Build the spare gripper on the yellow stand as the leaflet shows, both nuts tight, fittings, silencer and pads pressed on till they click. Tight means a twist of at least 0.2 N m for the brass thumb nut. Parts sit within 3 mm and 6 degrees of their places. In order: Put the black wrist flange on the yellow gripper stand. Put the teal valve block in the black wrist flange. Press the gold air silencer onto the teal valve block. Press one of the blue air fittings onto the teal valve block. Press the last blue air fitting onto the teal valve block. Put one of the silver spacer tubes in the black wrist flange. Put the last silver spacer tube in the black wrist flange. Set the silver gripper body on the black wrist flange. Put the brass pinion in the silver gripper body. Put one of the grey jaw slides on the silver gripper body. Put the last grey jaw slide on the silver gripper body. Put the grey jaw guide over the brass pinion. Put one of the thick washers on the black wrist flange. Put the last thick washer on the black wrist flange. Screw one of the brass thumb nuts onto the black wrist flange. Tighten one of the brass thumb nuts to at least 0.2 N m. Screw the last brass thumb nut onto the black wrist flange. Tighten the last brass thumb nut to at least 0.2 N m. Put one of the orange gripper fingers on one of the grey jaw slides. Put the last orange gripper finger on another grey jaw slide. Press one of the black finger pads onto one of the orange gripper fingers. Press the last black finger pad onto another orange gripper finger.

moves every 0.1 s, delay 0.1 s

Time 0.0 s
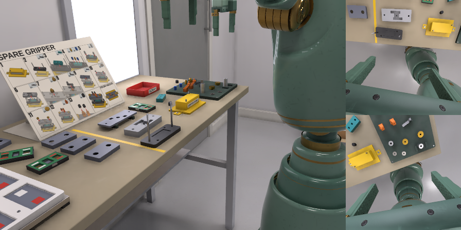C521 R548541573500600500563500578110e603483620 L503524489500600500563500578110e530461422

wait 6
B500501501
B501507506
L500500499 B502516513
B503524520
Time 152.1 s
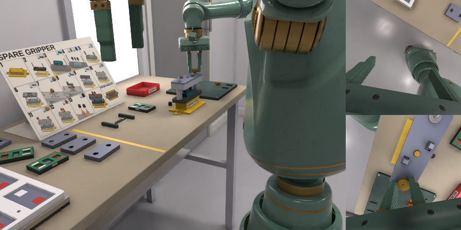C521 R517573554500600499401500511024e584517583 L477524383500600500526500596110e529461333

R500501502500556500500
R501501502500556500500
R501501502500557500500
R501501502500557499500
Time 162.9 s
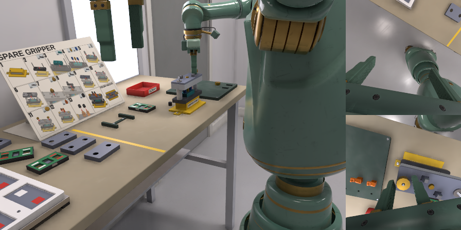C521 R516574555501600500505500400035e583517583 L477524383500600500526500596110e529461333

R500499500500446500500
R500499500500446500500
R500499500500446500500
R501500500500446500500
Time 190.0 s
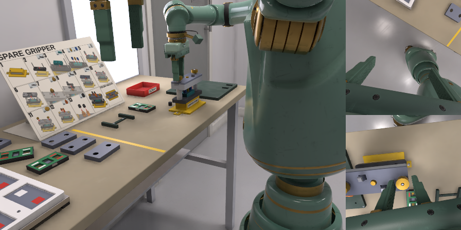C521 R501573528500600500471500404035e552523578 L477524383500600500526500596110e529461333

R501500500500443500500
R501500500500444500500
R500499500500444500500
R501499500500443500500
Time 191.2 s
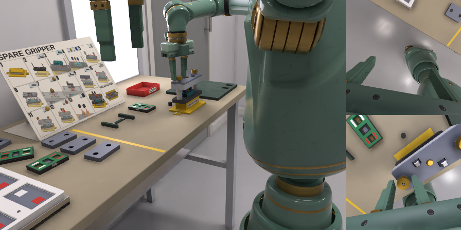C521 R501573528500600500566500575035e552511579 L477524383500600500526500596110e529461333

R500499500500443500500e499489499
R500499500500458500500
R500500500500482500500
hold
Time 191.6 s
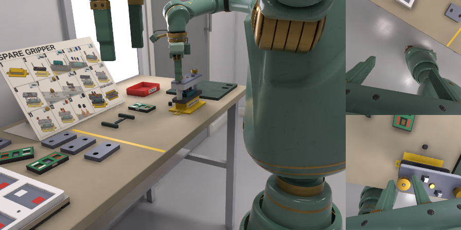C521 R501573528500600500504500600035e552508578 L477524383500600500526500596110e529461333

hold
R501499500
hold
R501498500500500500482
hold
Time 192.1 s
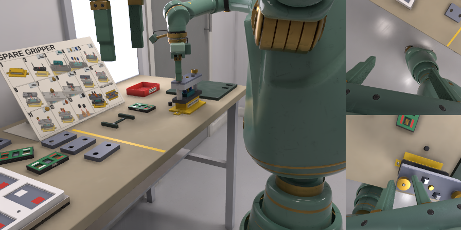C521 R501573528500600500501500600035e552508578 L477524383500600500526500596110e529461333

hold
hold
R501500500500504500500
R501500500500524500500
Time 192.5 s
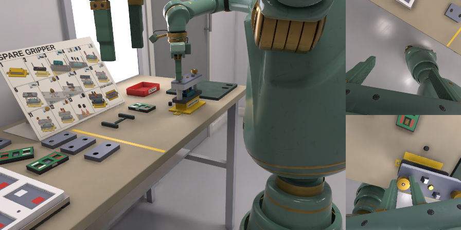C521 R501573528500600500503500600025e552508578 L477524383500600500526500596110e529461333

R500500500500546500500
R500500500500555500500
R500500500500557500500
R501499500500557500500
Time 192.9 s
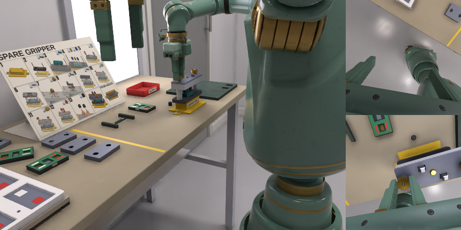C521 R501573528500600500572500569025e552511579 L477524383500600500526500596110e529461333

R501499500500557500500
R500499500500557500500
R500500501500557500500
R500500501500557500500
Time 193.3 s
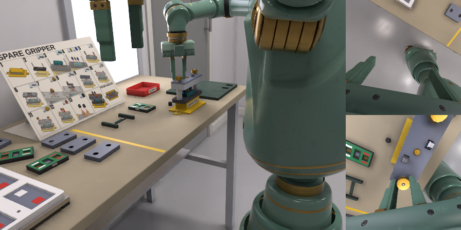C521 R501573528500600500600500500025e553514579 L477524383500600500526500596110e529461333

R500500500500556500500
R500500500500556500500
R500500500500557500500
R500500500500557500500
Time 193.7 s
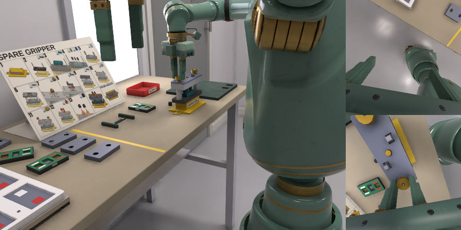C521 R501573528500600500565500424025e553518579 L477524383500600500526500596110e529461333

R500500500500557500500
R501500500500557500500e501506500
R501500500500557500500
R501500501500557500500
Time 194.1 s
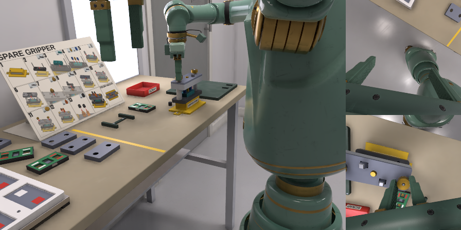C521 R501573528500600500472500404025e553522579 L477524383500600500526500596110e529461333

R501500501500557500500
R501500501500557500500
R500500501500557500500
R501500500500557499500
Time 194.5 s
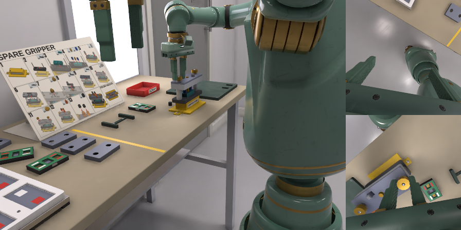C521 R501573528500600500408499460025e553527578 L477524383500600500526500596110e529461333

R501500500500557500500
R501500500500556500490
R500500500500556499500
R500500500500557499500
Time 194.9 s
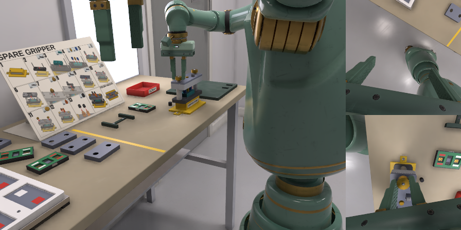C521 R501573528499600500406499534024e553530577 L477524383500600500526500596110e529461333

R500500500500557500500
R501500500500557500500
R500500500500553500500
R500500500500533500500
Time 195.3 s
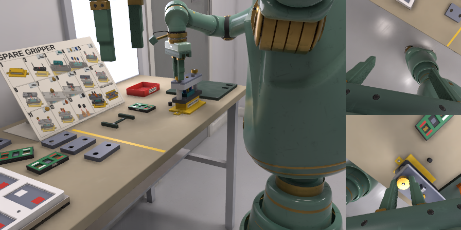C521 R501573528500600500465500594024e553536576 L477524383500600500526500596110e529461333

hold
hold
hold
R500500500500500500515
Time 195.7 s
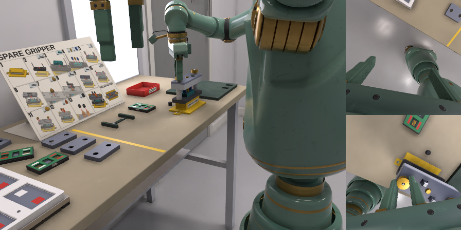C521 R501573528500600500483500599024e552538575 L477524383500600500526500596110e529461333

R500500500500500500511
hold
R501500500
R501500500500487501500
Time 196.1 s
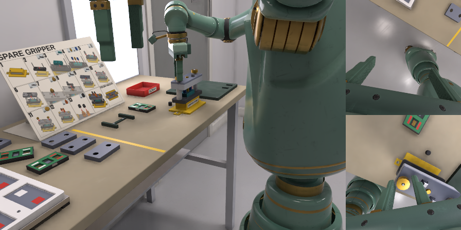C521 R501573528500600500484500599035e552538575 L477524383500600500526500596110e529461333

R501500499500464500500
R500499499500448500500
R500499500500443500500
R501499500500443500500
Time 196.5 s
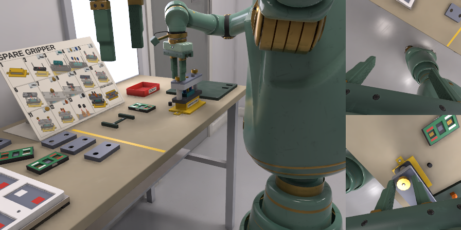C521 R501573528500600500432500573035e553534576 L477524383500600500526500596110e529461333

R501499500500443500500
R500499500500444500500
R500500500500444500500
R501500500500443500500
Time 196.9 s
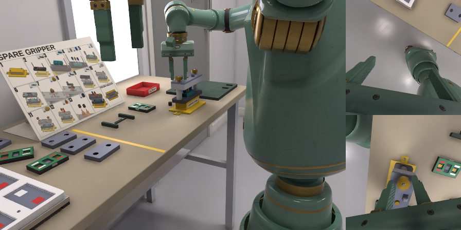C521 R501573528500600500401500484035e553528578 L477524383500600500526500596110e529461333

R501499500500443500500
R500499500500443500500
R500499501500444500500
R501499501500444500500
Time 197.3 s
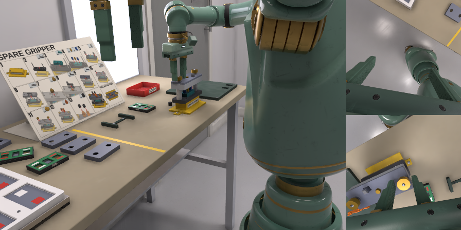C521 R501573528500600500449500414035e553523578 L477524383500600500526500596110e529461333

R501499500500443500500
R500499500500443500500
R500500500500443500500
R500500500500443500500
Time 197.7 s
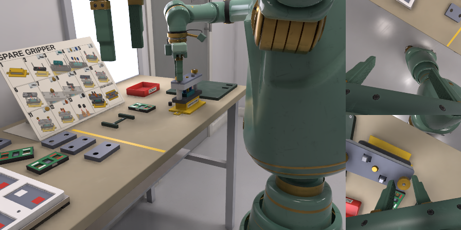C521 R501573528500600500533500406035e553519579 L477524383500600500526500596110e529461333

R500499500500444500500
R501499499500444500500
R501500499500443500500
R500500500500443500500
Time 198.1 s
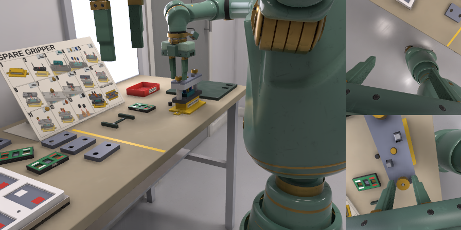C521 R501573528500600500593500465035e553516579 L477524383500600500526500596110e529461333

R500500500500444500500
R500500500500443499500
R500499500500443499500
R500499500500443500500
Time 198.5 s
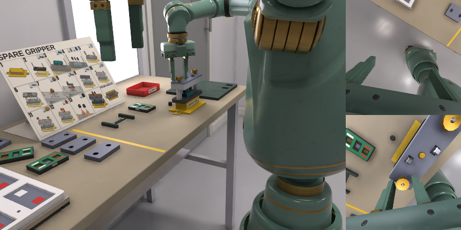C521 R501573528500600500587500549035e552513579 L477524383500600500526500596110e529461333

R501499499500443500500
R501499500500443500500
R500500500500443500500
R500500500500456500500
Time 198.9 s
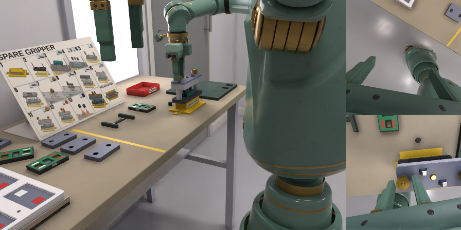C521 R501573528500600500519500598035e552510579 L477524383500600500526500596110e529461333

R501500500500480500500
hold
R500499500
R500499500
R500499500500500500500
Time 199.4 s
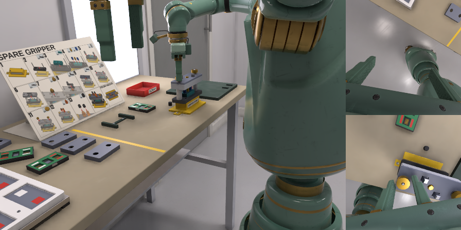C521 R501573528500600500501500600035e552509579 L477524383500600500526500596110e529461333

R499499500
R499499500500500500482
hold
hold
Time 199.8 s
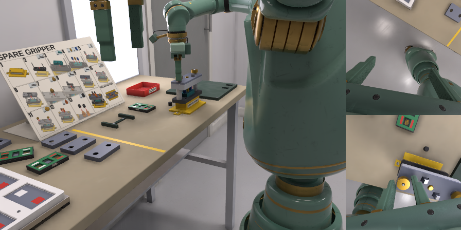C521 R501573528500600500501500600025e552509579 L477524383500600500526500596110e529461333

hold
R500500500500513500500
R500500500500536500500e500501500
R500500500500552500500
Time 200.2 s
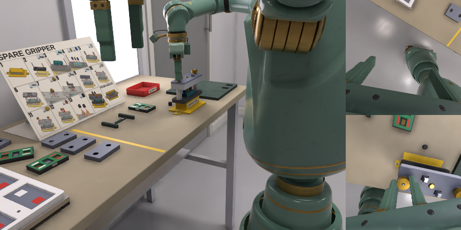C521 R501573528500600500526500597025e552509579 L477524383500600500526500596110e529461333

R500500500500556500500
R500500500500557500500
R500501499500557500500
R500501499500557500500
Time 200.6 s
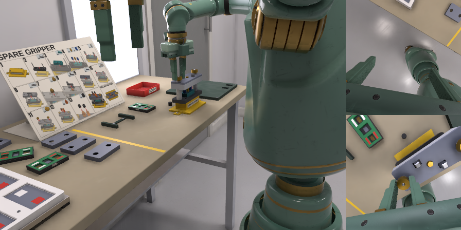C521 R501573528500600500586500552025e552512579 L477524383500600500526500596110e528461333

R500500499500557500500
R500500499500557500500
R500500500500557501500
R500500499500556501500
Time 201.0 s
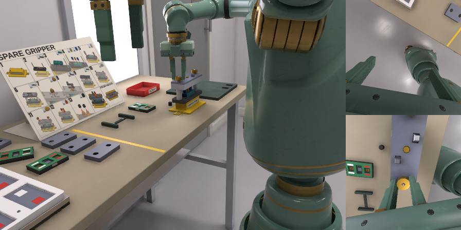C521 R501573528500600500591500458025e553516579 L477524383500600500526500596110e529461333

R500500499500557500500
R500500499500557500500
R500500500500557500500
R500500500500557501500
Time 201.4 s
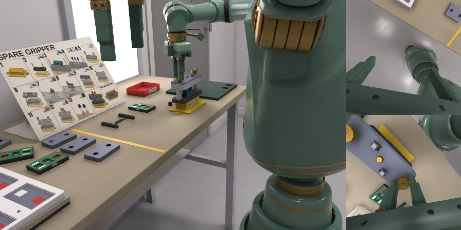C521 R501573528501600500536500407025e553519579 L477524383500600500526500596110e529461333

R499500500500557501500e500505500
R499500500500556500490
R500500500500556500500
R500501500500557500500
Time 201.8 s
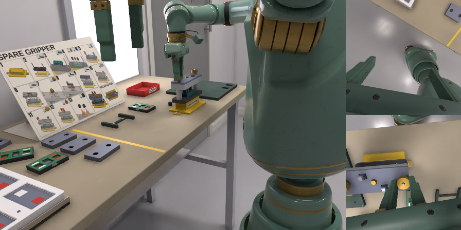C521 R501573528500600500443500418024e553523578 L477524383500600500526500596110e529461333

R500501500500557500500
R501501499500557500500
R500501499500557500500
R500500499500557500500
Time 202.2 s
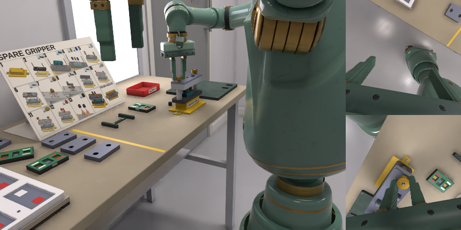C521 R501573528500600500400500491024e553528578 L477524383500600500526500596110e529461333

R500500500500557500500
R500501500500557500500
R500501500500557500500
R500501500500556500500
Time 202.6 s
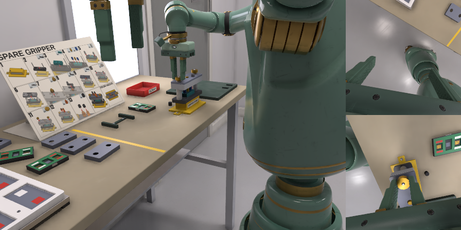C521 R501573528500600500429500571024e553533577 L477524383500600500526500596110e529461333

R500500500500556500500
R500500500500544500500
R500500500500521500500
hold
